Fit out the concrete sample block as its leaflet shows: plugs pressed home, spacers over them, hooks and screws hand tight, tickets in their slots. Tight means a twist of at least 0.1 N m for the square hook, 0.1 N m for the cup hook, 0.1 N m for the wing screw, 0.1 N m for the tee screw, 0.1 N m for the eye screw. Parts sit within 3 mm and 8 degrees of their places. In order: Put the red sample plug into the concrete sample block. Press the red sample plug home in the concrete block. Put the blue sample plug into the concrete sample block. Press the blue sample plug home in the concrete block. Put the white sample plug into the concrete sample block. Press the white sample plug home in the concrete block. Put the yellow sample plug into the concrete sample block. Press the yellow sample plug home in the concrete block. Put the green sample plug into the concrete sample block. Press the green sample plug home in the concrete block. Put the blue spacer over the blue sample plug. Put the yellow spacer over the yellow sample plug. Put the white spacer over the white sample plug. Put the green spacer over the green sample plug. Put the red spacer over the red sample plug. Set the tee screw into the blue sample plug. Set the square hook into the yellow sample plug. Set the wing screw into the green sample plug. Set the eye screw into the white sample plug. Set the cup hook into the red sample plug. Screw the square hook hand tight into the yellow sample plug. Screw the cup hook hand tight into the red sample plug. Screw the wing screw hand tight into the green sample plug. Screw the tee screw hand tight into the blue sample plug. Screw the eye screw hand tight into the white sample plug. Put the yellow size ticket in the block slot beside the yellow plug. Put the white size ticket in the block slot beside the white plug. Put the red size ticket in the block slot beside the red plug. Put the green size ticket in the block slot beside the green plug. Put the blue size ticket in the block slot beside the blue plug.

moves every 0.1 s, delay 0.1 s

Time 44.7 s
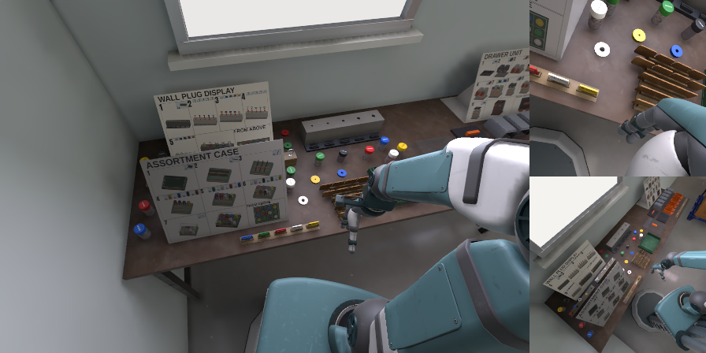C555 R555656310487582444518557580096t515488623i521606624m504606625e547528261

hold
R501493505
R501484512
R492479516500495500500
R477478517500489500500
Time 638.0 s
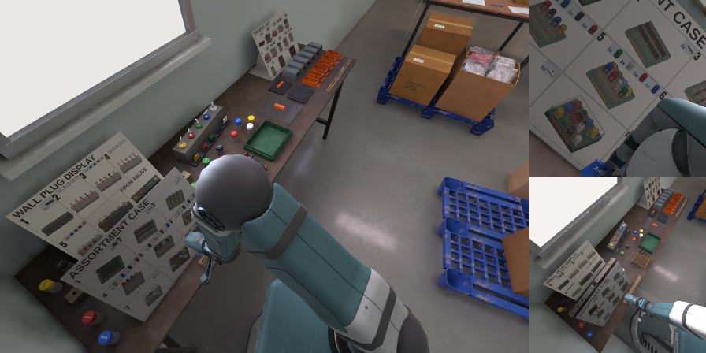C555 R442697316491599506417490555000t515538625i517551626m507544567e489560289

R500491500
hold
hold
hold
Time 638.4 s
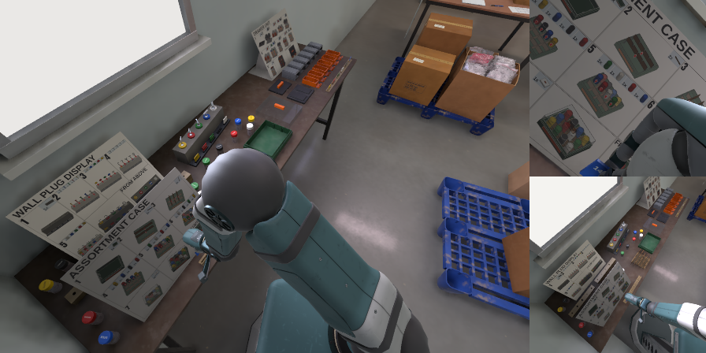C555 R442693316492600506417490555000t515538625i517551626m507544567e491558288

hold
B500500495
B500500481
B500500463
R501499501 B500500451
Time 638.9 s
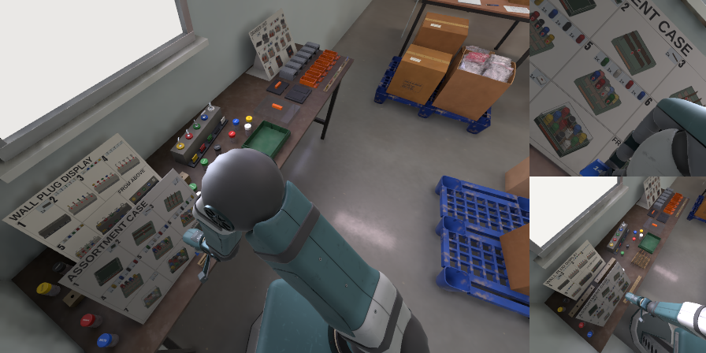C555 R442693316492600506417490555000t515538625i517551626m507544567e492558289

B500500449
B500500459
B500500477
B502500494
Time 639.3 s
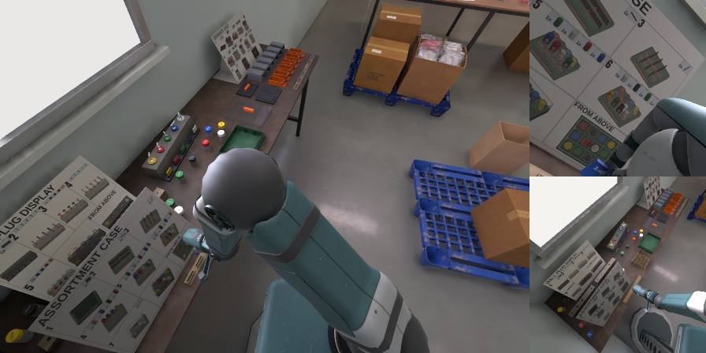C555 R442693316492600505417490555000t515538625i517551626m507544567e491558288

R499500499 B507500502
B514500503
B521500503
B528500503
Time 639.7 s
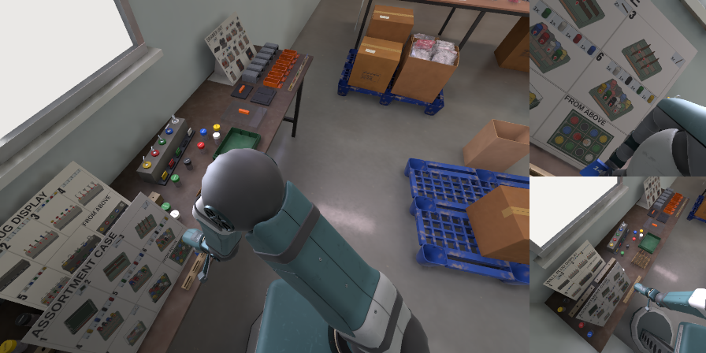C555 R442693316492599506417490555000t515538625i517551626m507544567e491558290

B534500504
B540500505
B546500505
B551500505
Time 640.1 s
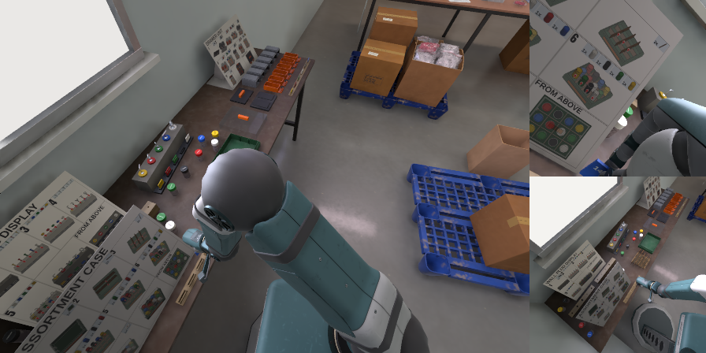C555 R442693316492599506417490555000t515538625i517551626m507544567e491558291

B556500506
B560501507
B564501507
B567500506
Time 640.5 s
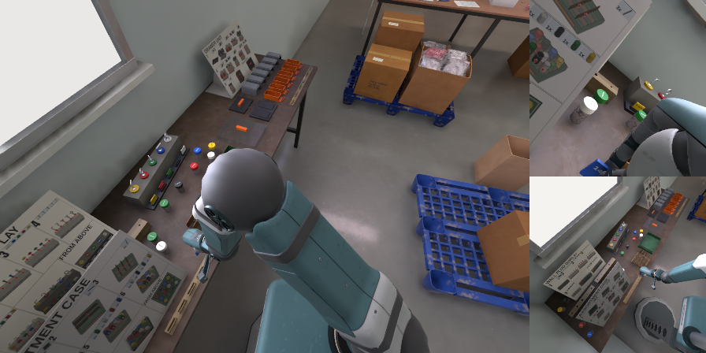C555 R442693316492599506417490555000t515538625i517551626m507544567e491558292

B569500506
B570501508
B571501508
B572501506
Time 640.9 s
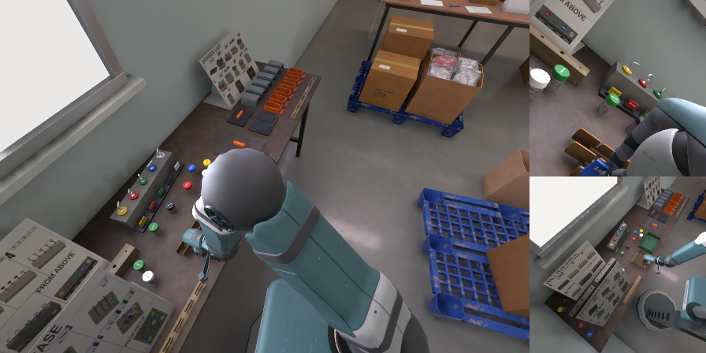C555 R442693316492599505417490555000t515538625i517551626m507544567e491558292

B572500506
B571500506
B569501508
B566501508
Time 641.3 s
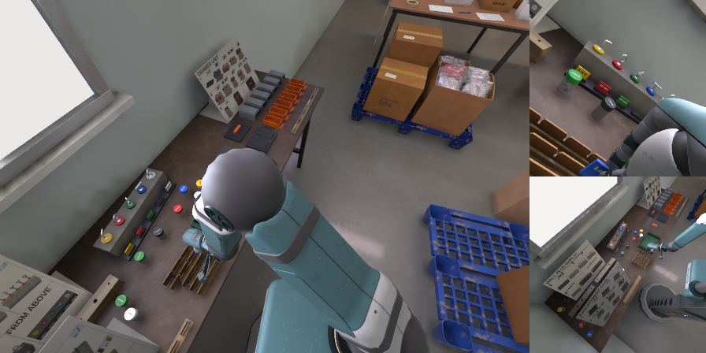C555 R442693316492600505417490555000t515538625i517551626m507544567e491558291

B563500505
B560500504
B556500506
B550500506
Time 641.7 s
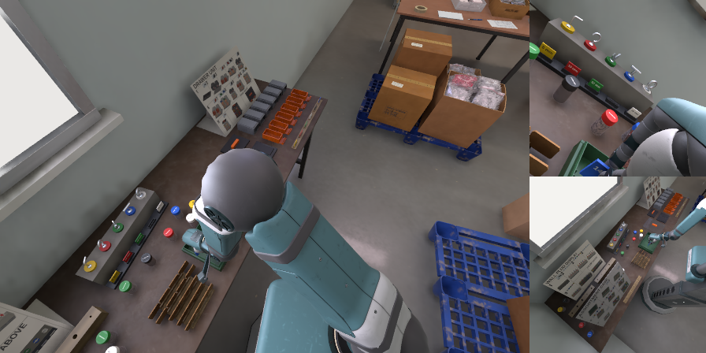C555 R442693316492600505417490555000t515538625i517551626m507544567e491558290

B545500505
B540500505
B534500504
B527500503
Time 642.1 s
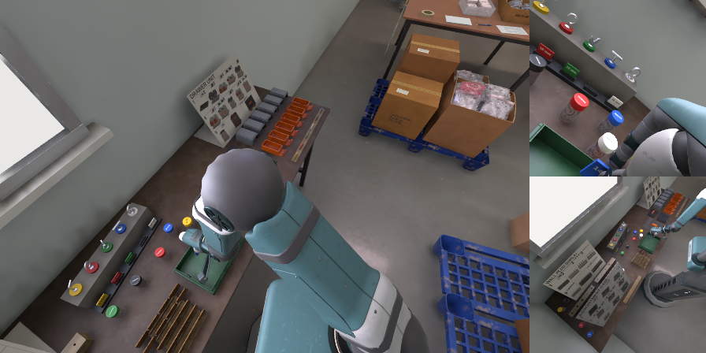C555 R442693316492600505417490555000t515538625i517551626m507544567e491558289

B520500502
B513500502
B506500501
hold
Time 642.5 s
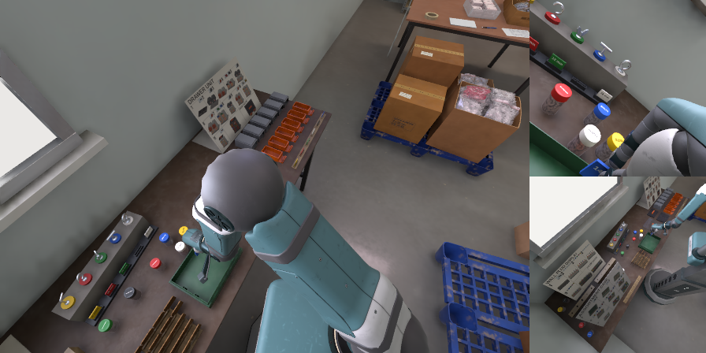C555 R442693316492600505417490555000t515538625i517551626m507544567e490558288

hold
R489500501501499501500
R476501503502497503500
R463502503503496504500
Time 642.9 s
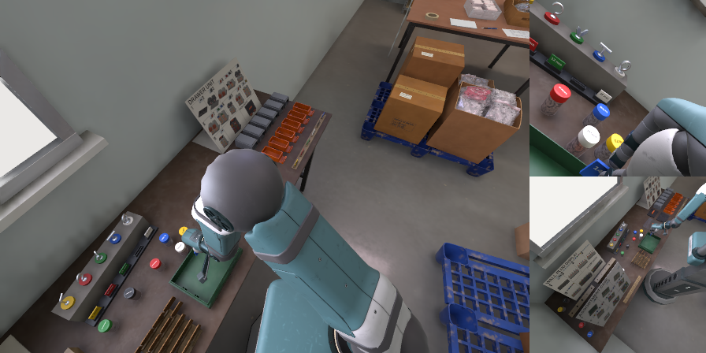C555 R438693317490599506417489554000t515538625i517551626m507544567e489560288

R454501503503495505500
R450502503504495506500
R450504503504495506500
R449506504504496506500
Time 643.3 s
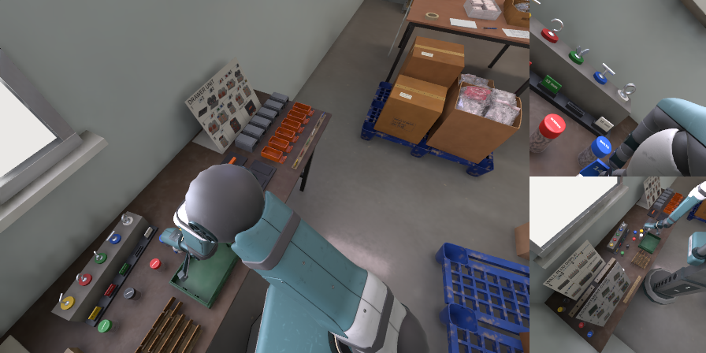C555 R418694319483598510414480547000t515538625i517551626m507544567e482568287

R449508504503496507500
R451510503503497507500
R453511502504497507500
R455513502504497507500
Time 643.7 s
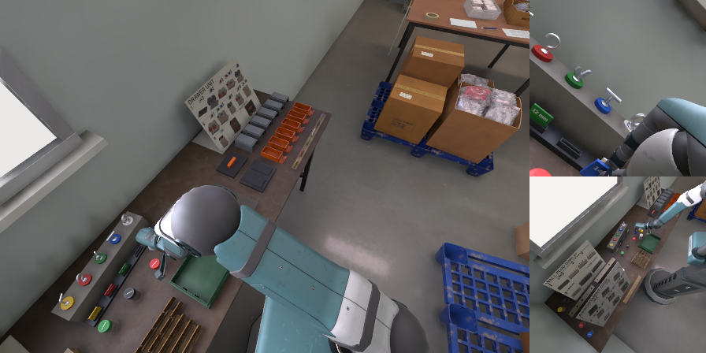C555 R396698321474595514414470541000t515538625i517551626m507544567e474581286

R459516502503497506500
R473518501
R488517501501499502500
R497510500
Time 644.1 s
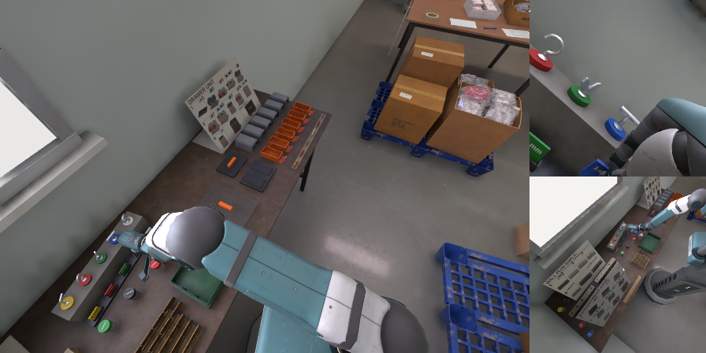C555 R382705322468593516414464537000t515538625i517551626m507544567e470594286

hold
R500500500500500501500
hold
R500501500
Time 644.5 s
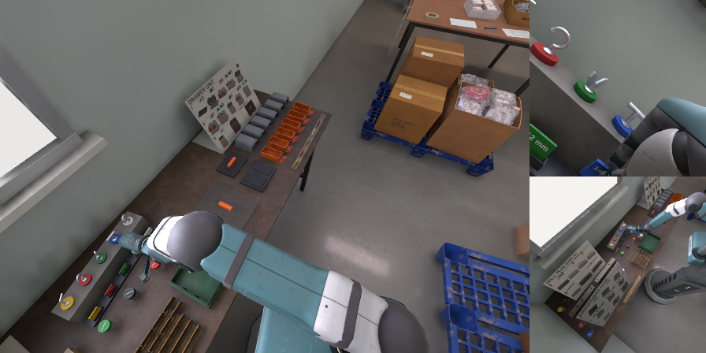C555 R381707322466593517415462537000t515538625i517551626m507544567e469596286

R500505500499501500500
R499509500
R499510500499501501500
R500509500
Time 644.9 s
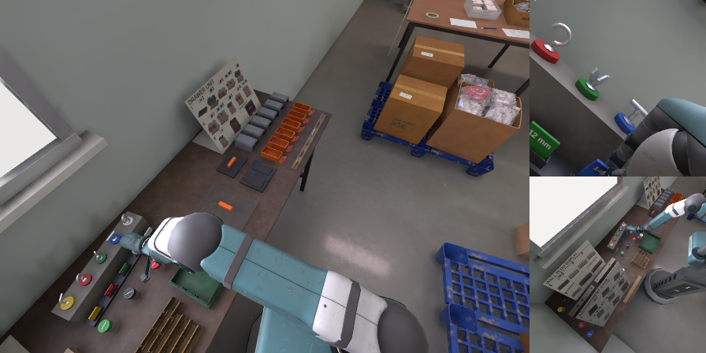C555 R381710322466593516415463538000t515538625i517551626m507544567e469599286

R500507500
R499506500
R497505500
R495504501500500500500
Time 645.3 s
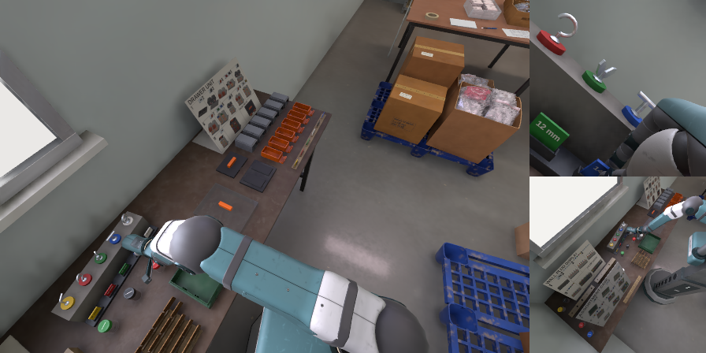C555 R380713322466593515416462538000t515538625i517551626m507544567e468602286

R497503501
hold
hold
Rt501506499i501496499
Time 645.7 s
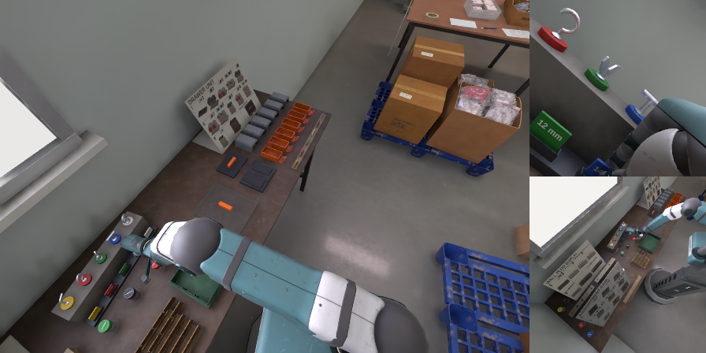C555 R379714322466593515416462538000t515538625i517551626m507544567e468603286

Rt500502500i500499500
Rt500499500i500501500
Rt500497499i499503500
Rt500495499i499505500
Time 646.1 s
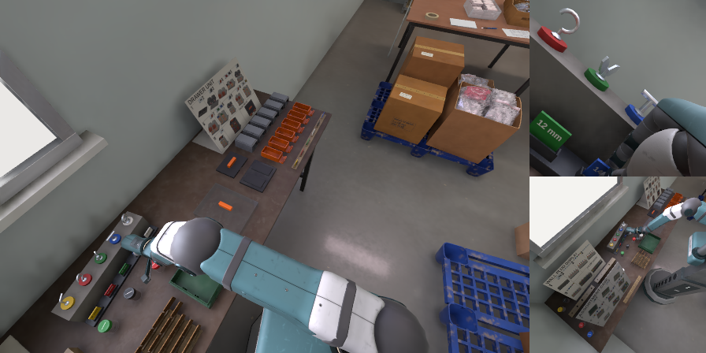C555 R379714322466593515416462538000t515536625i517552626m507544567e468603286

Rt500492499i498516500m500500503
Ri498518500m500500505
Rt500499500i499508498m500500505
Rt500502500i500499499m500500502
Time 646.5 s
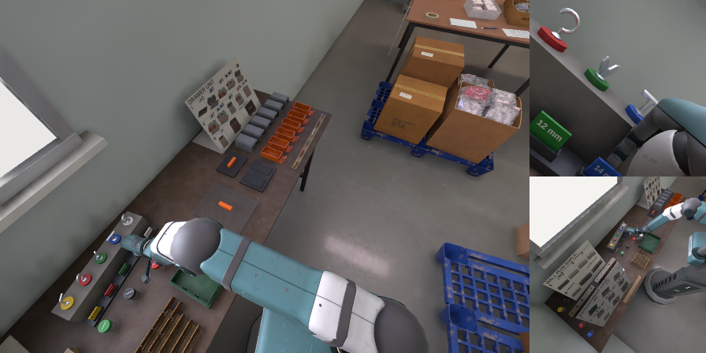C555 R379714322466593515416462538011t515529624i515565626m507543571e468603286

Rm500500502
Rt500502500
hold
R500499500m500500501
R501494499
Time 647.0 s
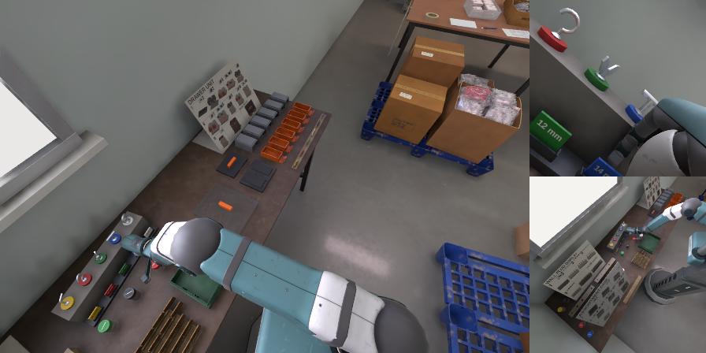C555 R379714322466593515416462538006t515532624i515562625m507543573e468603286

R502488499
R503483499
R504481499
R504484499
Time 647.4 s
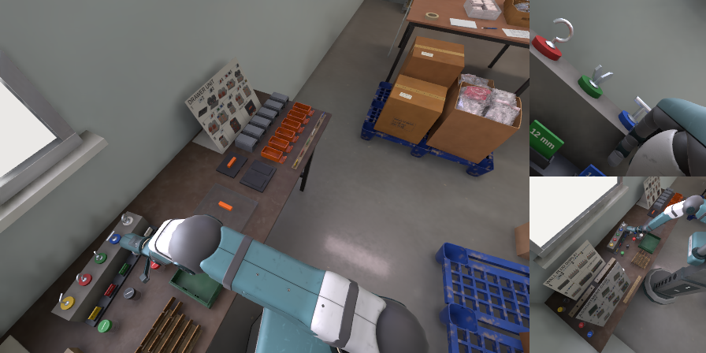C555 R380708322465593515416462538006t515532624i515562625m507543574e469596286

R502487499
hold
R501498500
hold
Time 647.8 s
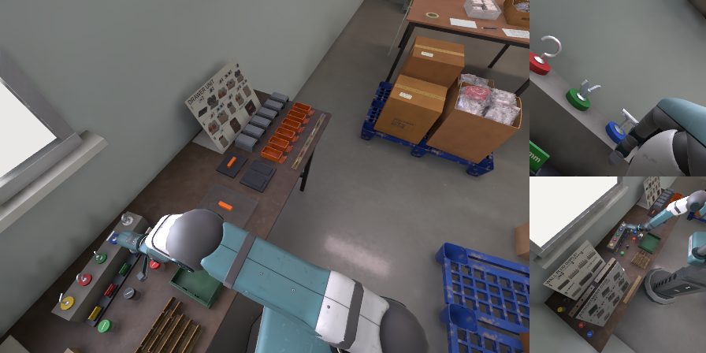C555 R381704322466593515416462538006t515532624i515562625m507543574e470593286

hold
R507492496t500493500i500507500
R516483493
R524473489
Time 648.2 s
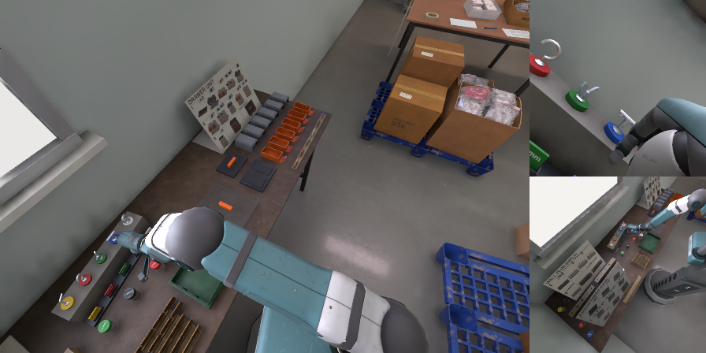C555 R384700320465593515416462538013t515527624i515567625m507543574e471588285

R530467486
R533464485
R534463486
R533465487
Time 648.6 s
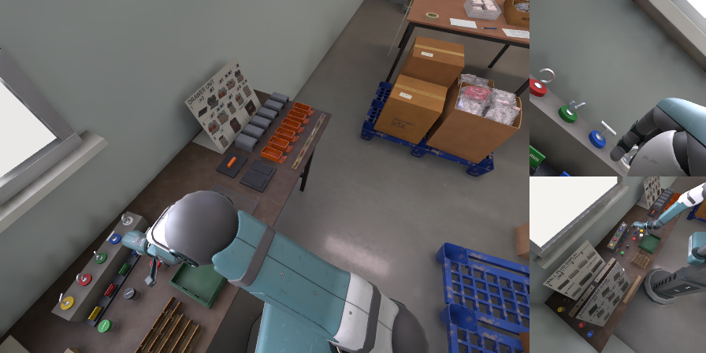C555 R398685314465592516416462538016t515525624i515569625m507543574e479569282

R531468489
R524476491
R515484494
R507492497
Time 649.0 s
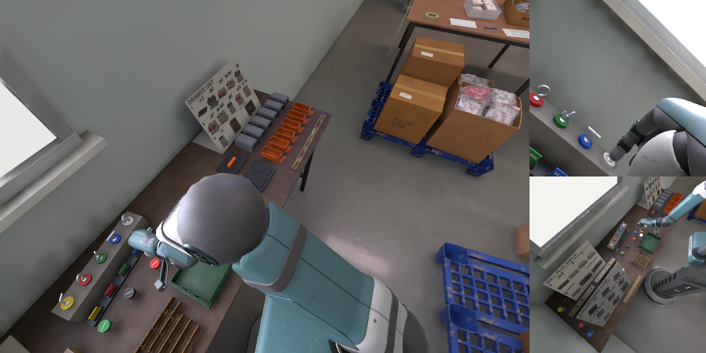C555 R408674310465592516416462538016t515525624i515569625m507543574e486557278

hold
hold
hold
Rt501487500i500512500
Rt501475500i500524500
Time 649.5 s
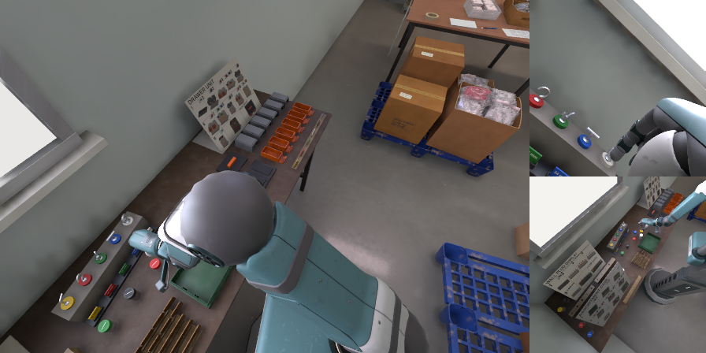C555 R408674310466593516416462538017t515524624i515570625m507543574e487556278

Rt500467499i500532499
Rt500475498i500524498
R500500500
Rt500495499
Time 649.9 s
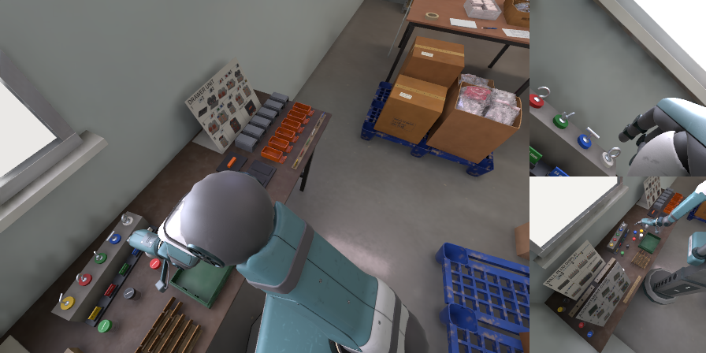C555 R408674310466593516416462538068t515491624i515604624m507543574e487556278

hold
hold
hold
hold
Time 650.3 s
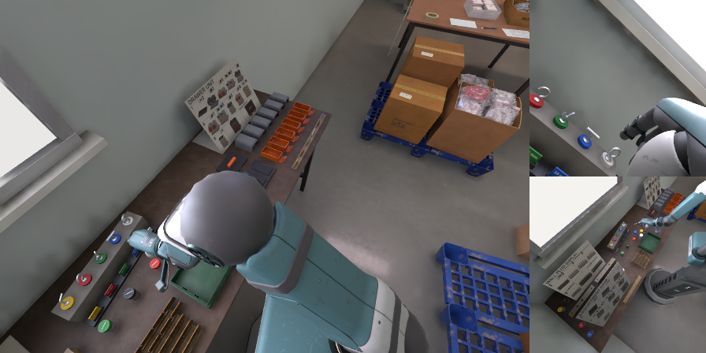C555 R408674310466593516416462538071t515487623i515603625m507543574e487556278

hold
hold
hold
hold
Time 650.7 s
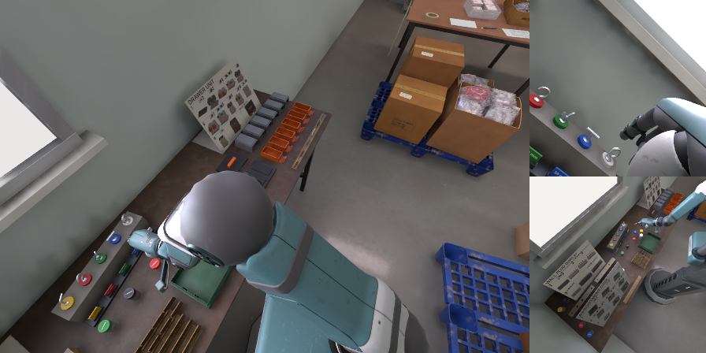C555 R408674310466593516416462538071t515488623i515603625m507543574e487556278

hold
hold
hold
hold
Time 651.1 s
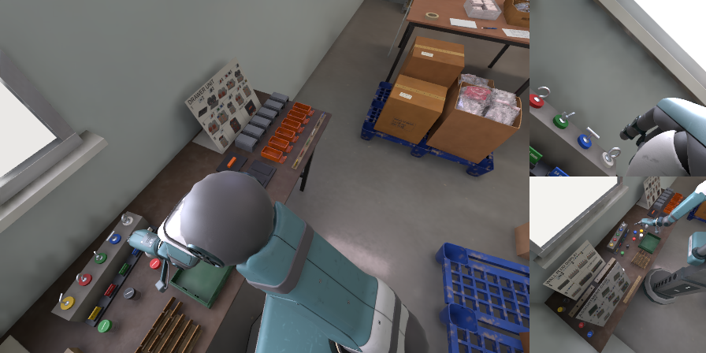C555 R408674310466593516416462538071t515488623i515603625m507543574e487556278

done
